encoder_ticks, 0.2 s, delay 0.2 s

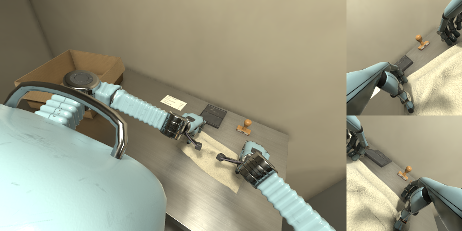R joints 62 67 -53 118 37 -73 71, 601 -184 917, 1 0 -100, 100 -6 1, 81, tips 16 37 127, 25 134 128, 6 134 127, -12 136 122, -28 139 107. L joints 90 51 -83 111 39 -71 89, 609 33 918, 1 0 -100, -100 6 -1, 66, tips 17 -47 128, 25 -127 127, 7 -132 127, -12 -129 123, -28 -132 107. Torso joints 331. Camera 134 -91 1462, 66 33 -68, 51 -85 9
2752,2814,1443,3385,2468,1222,2860,81,16,37,127,25,134,128,6,134,127,-12,136,122,-28,139,107,3074,2631,1105,3308,2490,1244,3060,66,17,-47,128,25,-127,127,7,-132,127,-12,-129,123,-28,-132,107,331

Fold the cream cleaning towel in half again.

2741,2818,1442,3401,2454,1220,2871,90,15,27,123,25,139,128,6,139,127,-12,140,122,-28,143,107,3069,2635,1104,3321,2482,1236,3067,85,16,-36,127,25,-138,127,6,-140,127,-12,-134,123,-28,-136,107,331
